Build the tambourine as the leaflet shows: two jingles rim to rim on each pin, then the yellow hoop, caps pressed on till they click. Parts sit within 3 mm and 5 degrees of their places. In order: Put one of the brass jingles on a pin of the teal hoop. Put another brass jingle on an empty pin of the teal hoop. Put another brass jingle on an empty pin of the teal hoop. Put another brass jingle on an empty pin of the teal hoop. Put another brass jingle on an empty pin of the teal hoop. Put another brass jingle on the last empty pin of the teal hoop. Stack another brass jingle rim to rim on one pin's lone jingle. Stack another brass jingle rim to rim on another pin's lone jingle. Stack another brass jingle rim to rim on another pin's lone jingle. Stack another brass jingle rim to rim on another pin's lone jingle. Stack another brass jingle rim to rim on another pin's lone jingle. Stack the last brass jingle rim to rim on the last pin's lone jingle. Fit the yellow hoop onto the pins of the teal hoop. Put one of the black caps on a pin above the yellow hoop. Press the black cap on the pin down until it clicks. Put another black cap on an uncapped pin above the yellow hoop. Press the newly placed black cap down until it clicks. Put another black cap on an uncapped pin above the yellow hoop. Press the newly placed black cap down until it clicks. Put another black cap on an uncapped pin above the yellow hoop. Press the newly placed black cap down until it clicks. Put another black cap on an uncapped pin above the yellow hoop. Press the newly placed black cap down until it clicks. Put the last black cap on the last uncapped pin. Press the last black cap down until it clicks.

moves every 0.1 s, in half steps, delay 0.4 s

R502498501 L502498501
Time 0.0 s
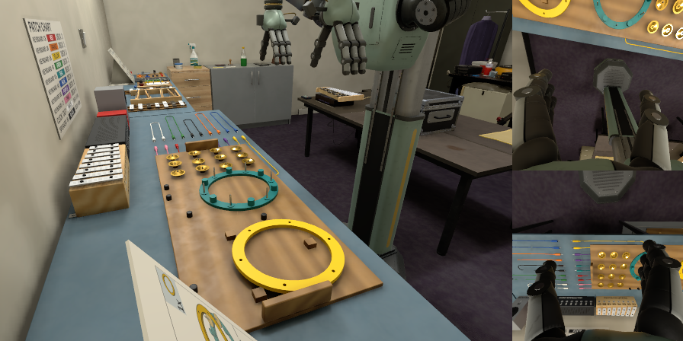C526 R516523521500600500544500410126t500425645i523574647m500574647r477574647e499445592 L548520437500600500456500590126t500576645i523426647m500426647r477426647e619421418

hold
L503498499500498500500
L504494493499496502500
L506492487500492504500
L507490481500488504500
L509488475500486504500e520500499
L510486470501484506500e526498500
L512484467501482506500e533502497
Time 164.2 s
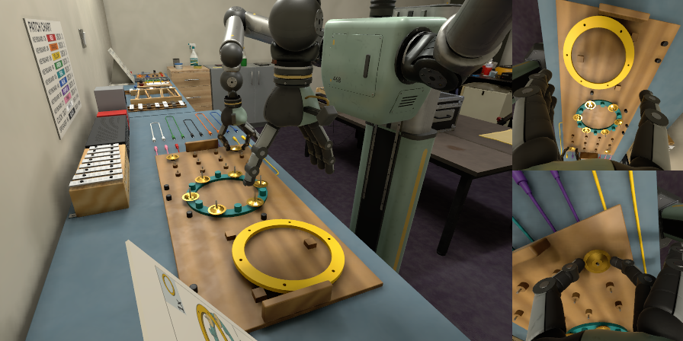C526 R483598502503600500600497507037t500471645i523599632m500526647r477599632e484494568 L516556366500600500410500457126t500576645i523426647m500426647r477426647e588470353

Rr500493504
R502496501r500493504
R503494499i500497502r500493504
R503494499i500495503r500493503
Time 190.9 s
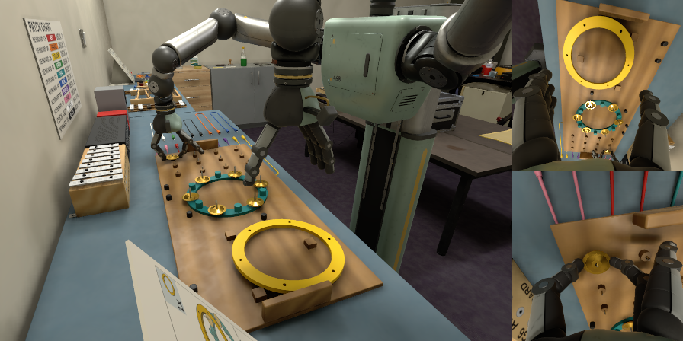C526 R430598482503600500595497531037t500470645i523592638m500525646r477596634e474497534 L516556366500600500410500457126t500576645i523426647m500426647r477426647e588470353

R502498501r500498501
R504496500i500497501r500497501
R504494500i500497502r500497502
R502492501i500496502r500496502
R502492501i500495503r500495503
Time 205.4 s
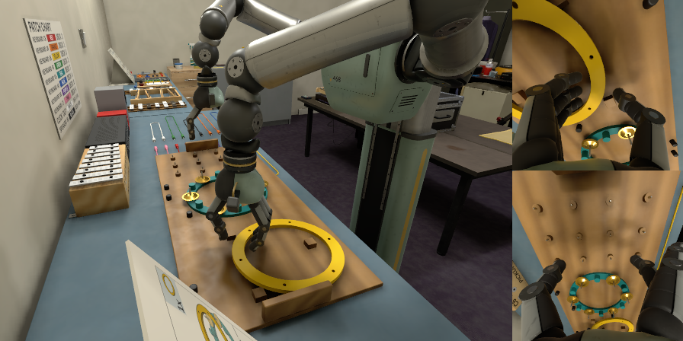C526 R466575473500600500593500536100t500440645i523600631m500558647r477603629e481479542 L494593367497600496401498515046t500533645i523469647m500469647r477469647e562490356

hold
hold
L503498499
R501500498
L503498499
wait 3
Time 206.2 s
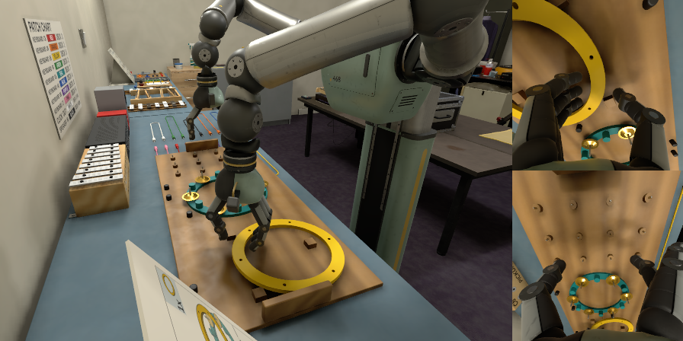C526 R466575473500600500593500536100t500440645i523600631m500558647r477603629e481479542 L494593367497600496401498515046t500533645i523469647m500469647r477469647e562490356

L502502501
L502508501
L502514501
L500516500e492520497
L502514501e493524496
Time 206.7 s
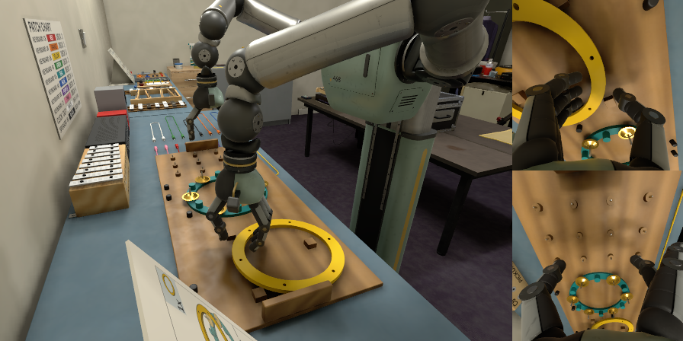C526 R466575472500600500593500536100t500440645i523600631m500558647r477603629e480479541 L494593366497600496401498515046t500533645i523469647m500469647r477469647e563490356

L502508501e498520496
hold
L502498501
hold
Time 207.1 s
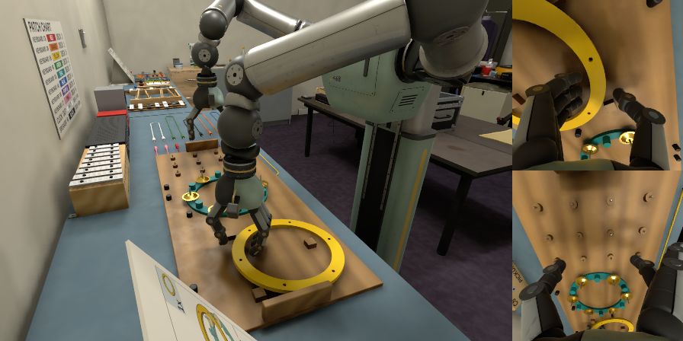C526 R466575472500600500593500536100t500440645i523600631m500558647r477603629e480479541 L494596366497600496401498515046t500533645i523469647m500469647r477469647e562492355

R502498501
hold
hold
Lt500496500i500503500m500503500r500504500
Lt500495500i500505500m500505500r500505500
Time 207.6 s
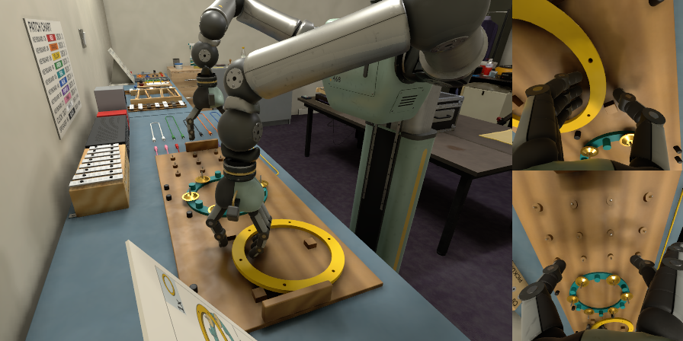C526 R466575472500600500593500536100t500440645i523600631m500558647r477603629e481479541 L494597366497600496401498515046t500533645i523469647m500469647r477469647e562494355

Lt500495500r500505500
Lt500495500i500505500m500505500r500505500
Lt500495500i500505500m500505500r500505500
Lt500495500i500505500m500505500r500505500
Lt500495500i500505500m500505500r500505500
Lt500495500i500505500m500505500r500505500
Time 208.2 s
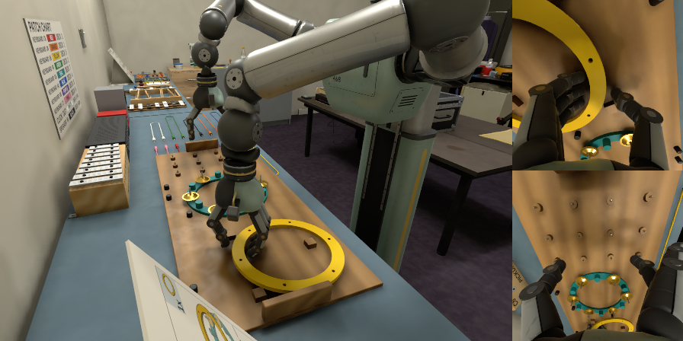C526 R466575472500600500593500536100t500440645i523600631m500558647r477603629e481479541 L494597366497600496401498515038t500529645i523473646m500473646r477473647e562494355

Lt500495500i500505500m500505500r500505500
Lt500499500i500501500m500505500r500501500
Lm500505500
Li500499499m500505500
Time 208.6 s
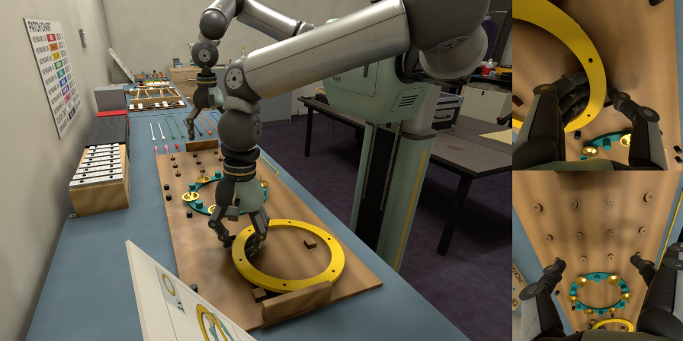C526 R466575472500600500593500536100t500440645i523600631m500558647r477603629e481479541 L494597366497600496401498515027t500524645i523478647m500478646r477479647e562494355

Lm500502500
Lt500491497i500505499m500503499r500505499
Lt500483494i500509498m500507497r500509497
Lt500477491i500512497m500510496r500513496
L503496499m500510496r500512496
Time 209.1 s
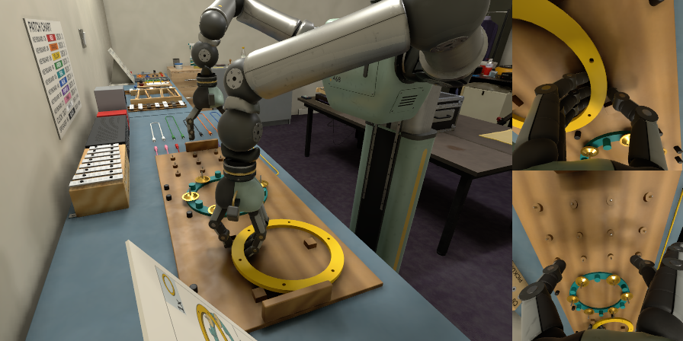C526 R466575472500600500593500536100t500440645i523600631m500558647r477603629e481479541 L494597366497600496401498515022t500523645i523479647m500484647r477480647e562494355

L503494499i500511497m500510496
L502492501
L502488501503500499500i500512496
L501486503
L502486501504500498500
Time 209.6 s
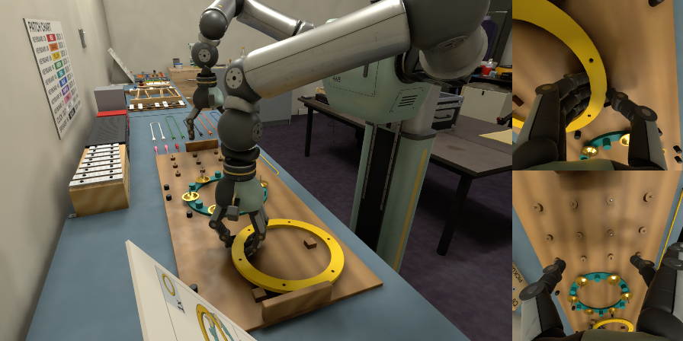C526 R466575472500600500593500536100t500440645i523600631m500558647r477603629e481479541 L494597366497600496401498515019t500521645i523480646m500484646r477481647e562494355

L502486501504500498500
L502486501504500498500
L501486503
L501488503501500498500
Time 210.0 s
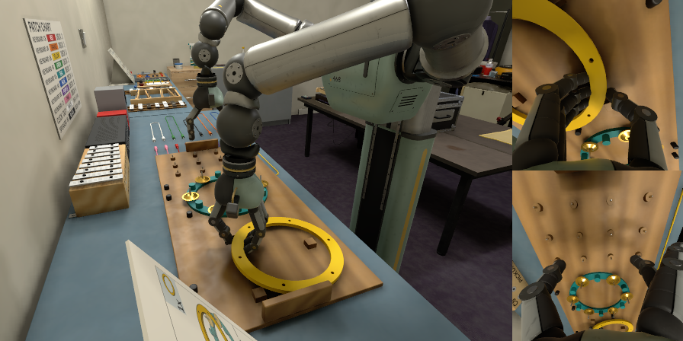C526 R466575472500600500593500536100t500440645i523600631m500558647r477603629e481479541 L494595366498600497401498515018t500521645i523480647m500484646r477481647e563494354

L501492503501500498500
L503494502
hold
hold
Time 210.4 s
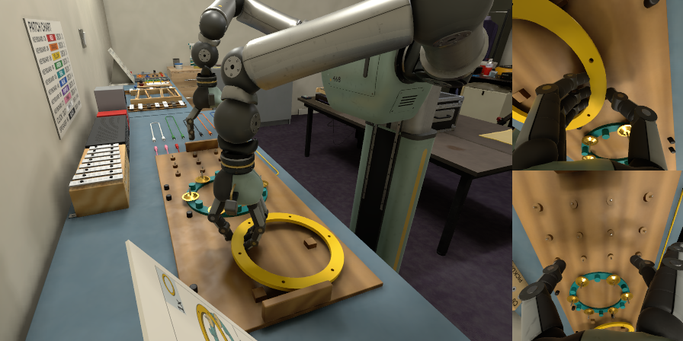C526 R466575472500600500593500536100t500440645i523600631m500558647r477603629e481479541 L493593367499600500401499515018t500520644i523480647m500484647r477480647e563493355

hold
hold
hold
hold
hold
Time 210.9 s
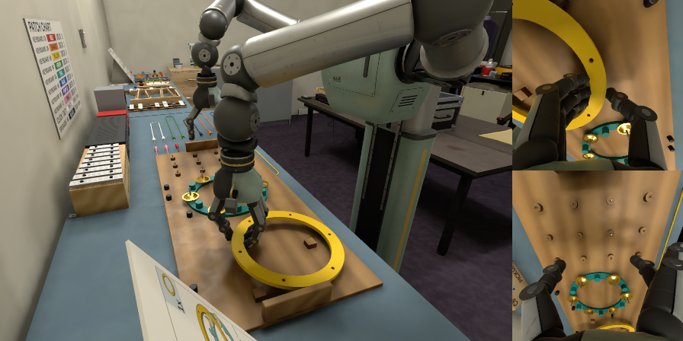C526 R466575472500600500593500536100t500440645i523600631m500558647r477603629e481479541 L494592367499600500401499515018t500520644i523480647m500484647r477480647e563492355

L502496501
L501492503499500497500
L501488503
L499484502499500497500
L499480502499500497500
L501478503500500496500
L500478507499500494500
L497478512499500494500t500481492i500513495m500511495r500513495
